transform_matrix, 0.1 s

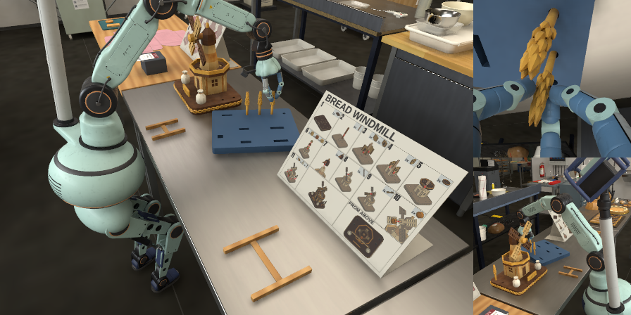R 498 -336 102, 9 -28 -96, 95 32 -1, 10, tips 0 -26 146, 6 2 148, -7 2 148. Base. Camera -423 -1042 690, 56 56 -61, 70 -71 0
matrix: -0.307 0.948 0.088 0.498 0.905 0.319 -0.282 -0.336 -0.295 -0.007 -0.955 0.102; gripper: 0.010; thumb: 0.000 -0.026 0.146; index: 0.006 0.002 0.148; middle: -0.007 0.002 0.148
base: 0.000 0.000 0.000

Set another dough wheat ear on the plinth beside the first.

matrix: -0.307 0.948 0.088 0.498 0.905 0.319 -0.282 -0.336 -0.296 -0.007 -0.955 0.102; gripper: 0.000; thumb: 0.000 -0.025 0.146; index: 0.000 0.000 0.144; middle: 0.001 0.000 0.144
